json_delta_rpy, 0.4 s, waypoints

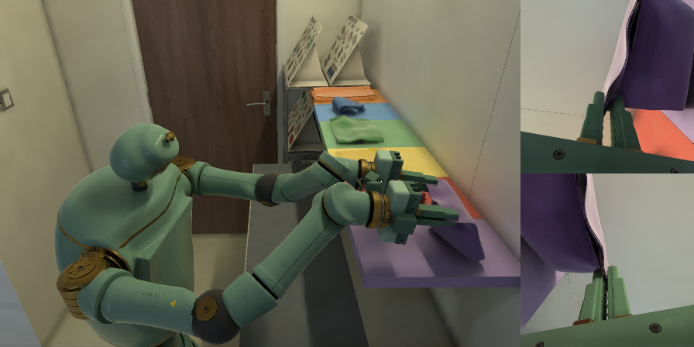R 771 -87 1341, 98 18 -12, 12 2 99, 4. L 753 29 1343, 99 12 -12, -12 -1 -99, 9. Base. Camera 574 -725 1767, -21 85 -49, 97 23 -3

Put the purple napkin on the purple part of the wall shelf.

{"right": {"position": {"x": -49.7, "y": -7.8, "z": -38.3}, "rotation": {"roll": -1.8, "pitch": 9.9, "yaw": 0.2}, "grip": 0.03}, "left": {"position": {"x": -52.1, "y": -7.6, "z": -37.9}, "rotation": {"roll": -1.1, "pitch": 9.8, "yaw": -0.1}, "grip": 0.06}, "base": {"forward": 0.2, "left": -0.2, "turn_left": 0.0}}
